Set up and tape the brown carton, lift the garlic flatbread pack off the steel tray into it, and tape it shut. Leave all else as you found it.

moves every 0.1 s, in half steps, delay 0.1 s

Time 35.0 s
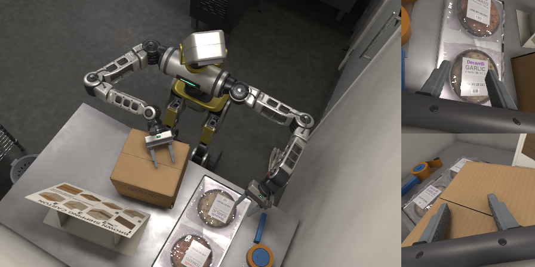C564 R489837376527544415405500470060e411819459 L570851332449575458419475553058e631820419

L596544417484466471500
L580534429487472475500
L542518463493484486500
L509504489
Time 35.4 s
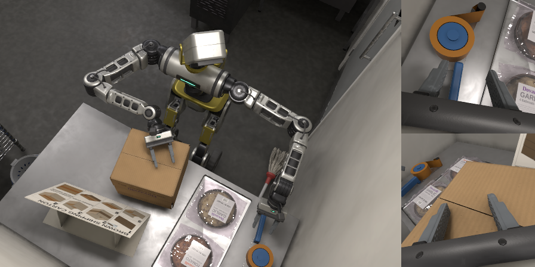C564 R489837376527544415405500470060e411819459 L591860315477577440406498533061e629823415

L498500499
hold
hold
hold
L497502497
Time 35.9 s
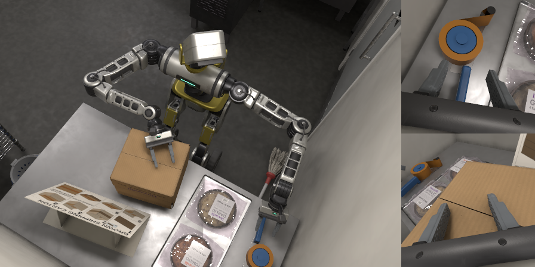C564 R489837376527544415405500470060e411819459 L592861314480577439405500531061e629823415

hold
hold
hold
L496536498500500500497
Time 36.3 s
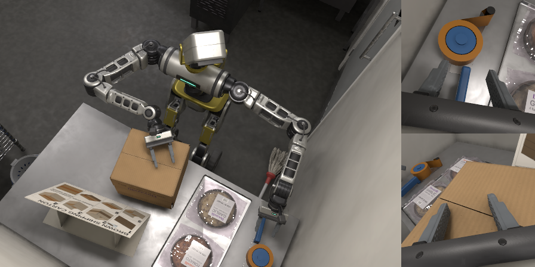C564 R489837376527544415405500470060e411819459 L592861314480577439405500531061e628823415

L493572495500500500495
L492586494
L493580495500500500497e494510489
L497570497e493506491
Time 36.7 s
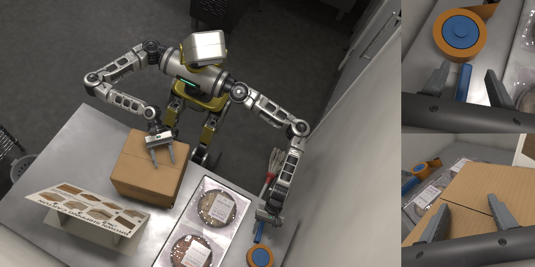C564 R489837376527544415405500470060e411819459 L591873313480577439405500531056e628825413

L497556497500500500492
L498544499
L500534500
L500518500
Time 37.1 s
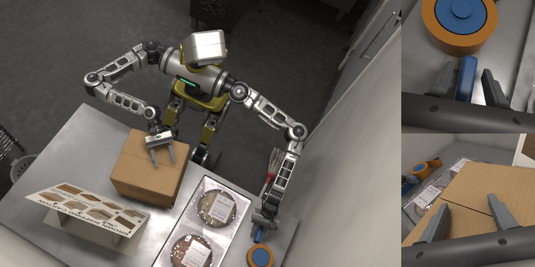C564 R489837376527544415405500470060e411819459 L590886312480577439405500531045e626827411

hold
L500500500
L500500500500500500477
hold
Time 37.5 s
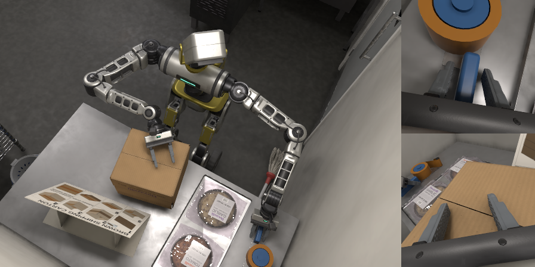C564 R489837376527544415405500470060e411819459 L590888312480577439405500531045e626828411

hold
hold
L501500498500500500490
L501500498500500500490
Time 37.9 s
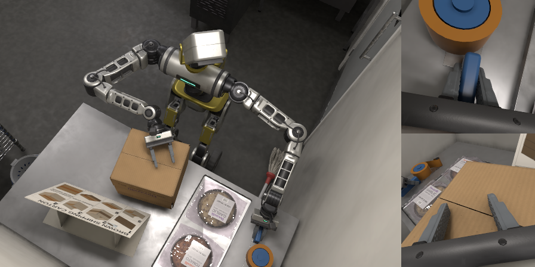C564 R489837376527544415405500470060e411819459 L590888312480577439405500531022e626828411

L500500500500500500490
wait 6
L502500501
hold
hold
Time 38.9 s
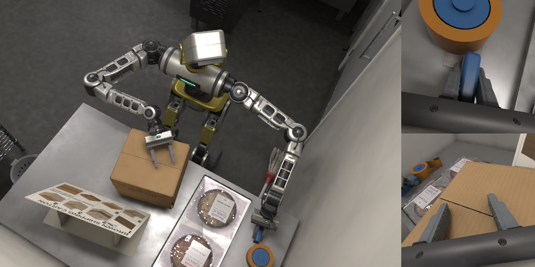C564 R489837376527544415405500470060e411819459 L590888312480577439405500531022e626827411

L501500498
L501496498
L500470500
L497440501498500499500
L481422503493508497500
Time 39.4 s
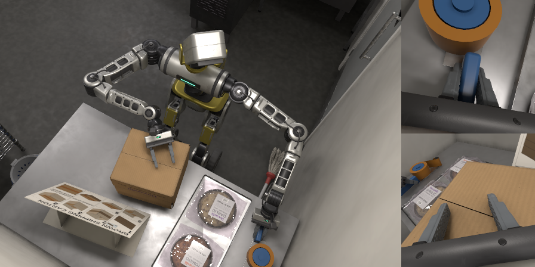C564 R489837376527544415405500470060e411819459 L591885313480578440405500531022e626827412

L464418513492516494500
L441418523488528488500
L420418531485538485500
L411416536484542482500
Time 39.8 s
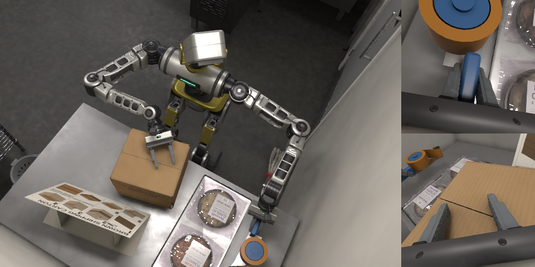C564 R489837376527544415405500470060e411819459 L581867317476575439412509546022e628824414

L408416537482542481500
L408418539482544481500
L408418539484544482500
L408416537484544482500
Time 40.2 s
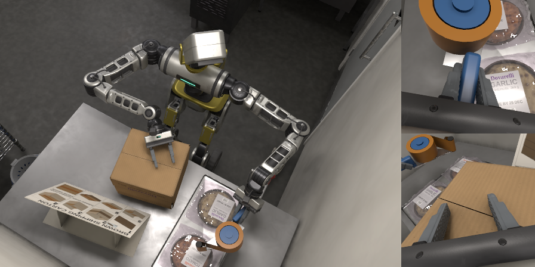C564 R489837376527544415405500470060e411819459 L561849326467573440434527570022e627823412

L408416537482544481500
L412414539476546479500e468488463
L416410540473546478500e464482463
Re503500499 L419406542469546476500e457480462
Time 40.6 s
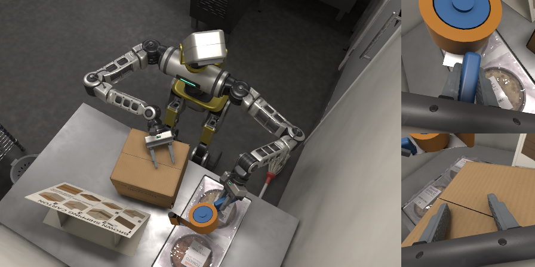C564 R489837376527544415405500470060e411818459 L541831334459571443468547582022e619822403

L421406543467548475500e455476464
L424406542465548474500
L426406542465548474500
L426410542464548472500
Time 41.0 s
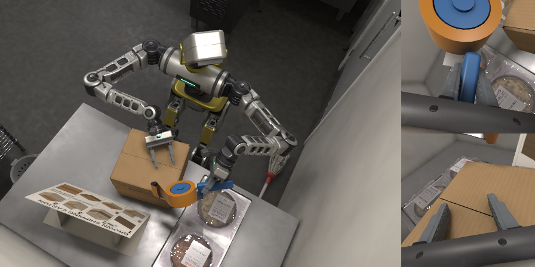C564 R489837376527544415405500470060e411818459 L524810344452567443510569572022e608816394

L424416542464546472500
L425426540461544473500
L426434541458542471500
L428438541457542469500
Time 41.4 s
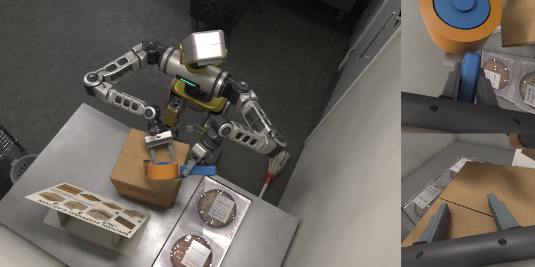C564 R489837376527544415405500470060e411818459 L507793353448563442549577540022e593806388

L429442540457540469500
L427448539458540471500
L426452541460538472500
L424464542465530474500
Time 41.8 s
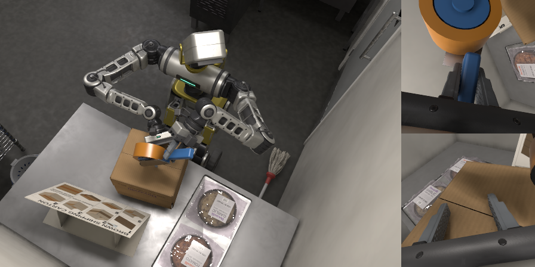C564 R489837376527544415405500470060e411818459 L491781362445557439574567496022e579796387

L419478544473522478500
L415494542483514480500
L413506542490506483500
L412514543494502484500
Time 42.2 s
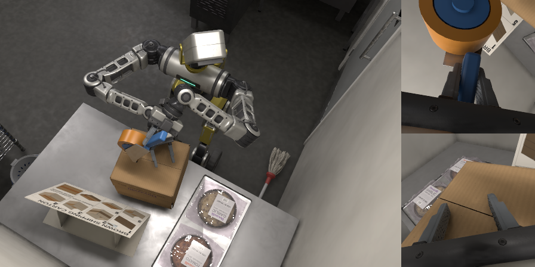C564 R489837376527544415405500470060e411818459 L473778371447557437583549474022e563787390

L412516545495502485500
L412516543495500485500
L412516543493500486500
L410518543493500486500
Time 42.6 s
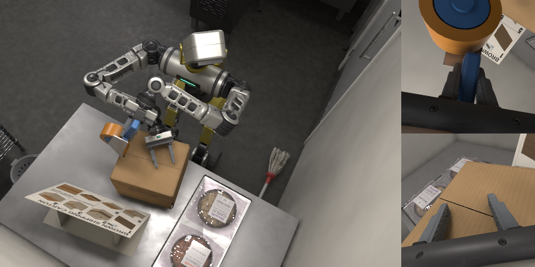C564 R489837376527544415405500470060e411818459 L453782381455560434589536471022e543781398

L418516539495500487500
L451508525497502492500
hold
L503496497501500503500
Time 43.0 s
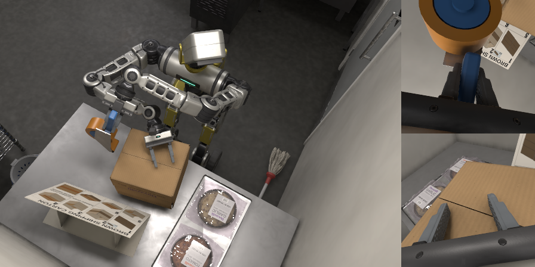C564 R489837376527544414405500470060e411818459 L438785388460562432592526470022e526780410

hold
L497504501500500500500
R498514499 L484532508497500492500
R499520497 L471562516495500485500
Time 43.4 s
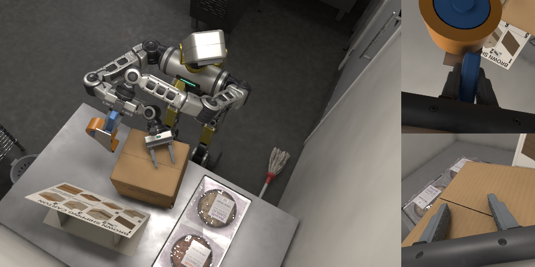C564 R489837376527544414405500470060e411818459 L439786388460562432592526470022e526780410

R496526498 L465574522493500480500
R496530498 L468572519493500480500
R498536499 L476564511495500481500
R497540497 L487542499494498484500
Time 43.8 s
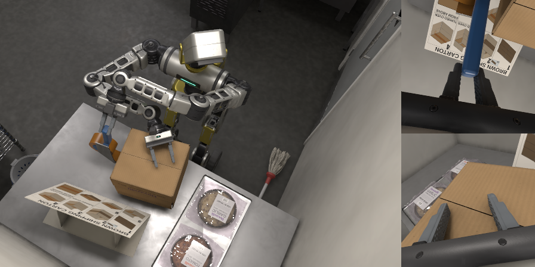C564 R489837376528542413405500469060e411820459 L431802393470564429595509469021e517785415

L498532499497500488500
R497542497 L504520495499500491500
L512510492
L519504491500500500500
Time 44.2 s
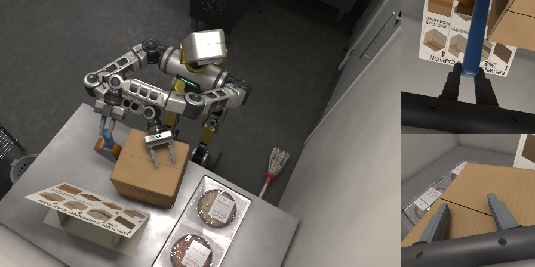C564 R489837376528540413405500469060e411821459 L431808393476564427595500469022e513787417

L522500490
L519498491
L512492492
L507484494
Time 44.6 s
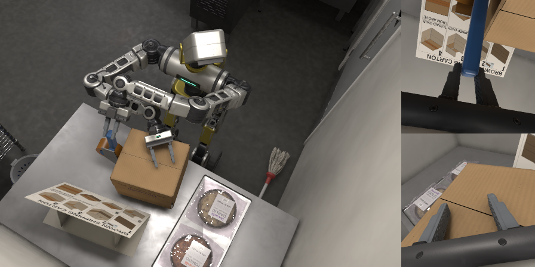C564 R489837376528540413405500469060e411821459 L435808392475564427595502469022e517787413

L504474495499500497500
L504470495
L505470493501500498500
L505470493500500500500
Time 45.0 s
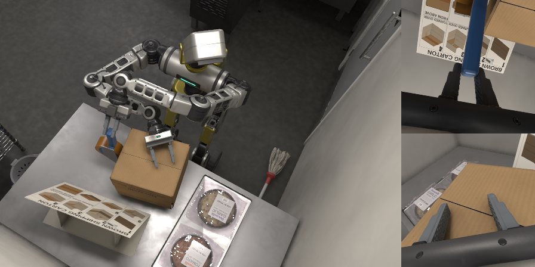C564 R489837376528540413405500469060e411821459 L436802391474564428595503469022e518785414

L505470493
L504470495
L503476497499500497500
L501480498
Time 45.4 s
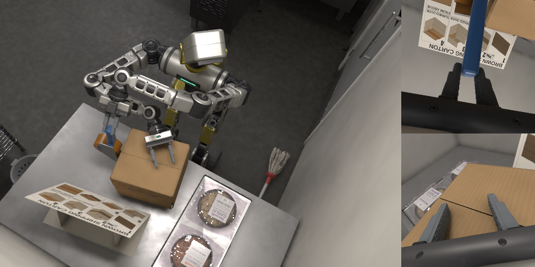C564 R489837376528540413405500469060e411821459 L436796391473564428595505469022e518782415

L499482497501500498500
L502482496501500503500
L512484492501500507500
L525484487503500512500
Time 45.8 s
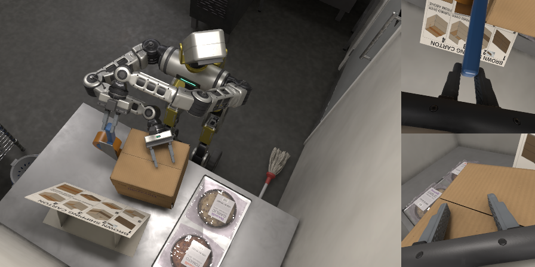C564 R489837376528540413405500469060e411821459 L437792391472564428595506469022e518781417

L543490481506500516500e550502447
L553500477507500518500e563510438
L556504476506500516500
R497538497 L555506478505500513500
